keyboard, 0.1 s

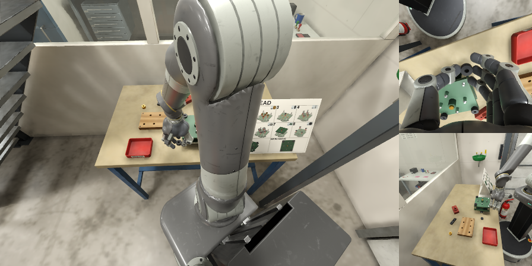R -99 662 412, -1 100 1, -94 -1 33, 23, tips 0 -22 175, 30 18 177, 0 25 179, -30 17 177. Base. Head -36 55. Camera 795, 0 82 57, 100 0 0

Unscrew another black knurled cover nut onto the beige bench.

> f22 e1 x15
